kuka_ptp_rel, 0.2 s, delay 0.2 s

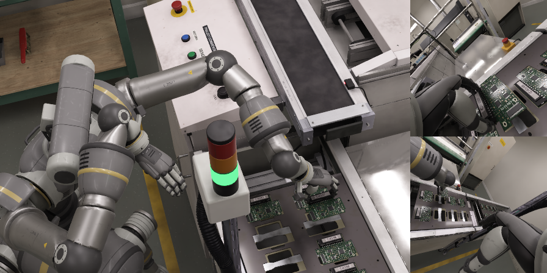R joints 141 16 -64 117 -92 116 -82, 488 34 1197, 0 0 -100, 100 0 0, 81, tips 13 -10 103, 18 89 104, 3 89 105, -11 90 102, -24 88 86. L joints -39 141 47 84 73 -65 96, 771 320 937, 1 0 -100, -69 -73 0, 61, tips 13 -2 105, 20 -75 105, 5 -75 105, -9 -36 47, -18 -35 43. Torso joints 155. Camera 1089 -614 2405, -37 51 -77, 86 51 -8

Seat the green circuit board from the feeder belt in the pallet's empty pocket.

L: PTP_REL {A1 -2.01, A2 0.18, A3 -0.56, A4 -0.55, A5 -1.53, A6 2.05, A7 1.35}
L: GRIP(45.8)
